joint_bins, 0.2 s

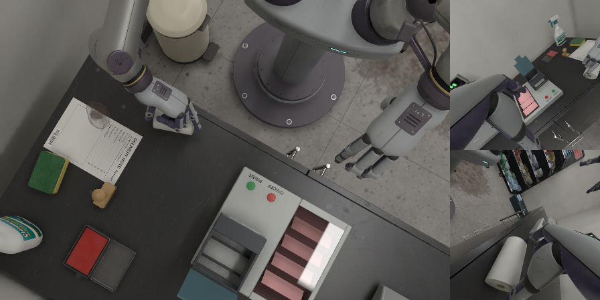R joints 8 27 87 32 56 -132, 534 -253 940, 44 10 -89, -11 99 6, 69, tips 17 -10 136, 28 114 138, 5 36 99, -11 31 88. L joints -40 7 91 -33 62 30, 448 118 1202, 0 0 -100, -97 24 0, 106, tips 17 12 136, 28 -115 137, 5 -116 138, -18 -116 134. Camera 631 -78 1888, -9 -3 -100, -38 92 0

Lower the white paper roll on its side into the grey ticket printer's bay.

128 128 128 128 128 128 136 128 130 128 127 121 128 128 128 128 128 128 128 128 128 128 128 128 128 255 128 128 128 128 128 128 128 128 128 128 128 128
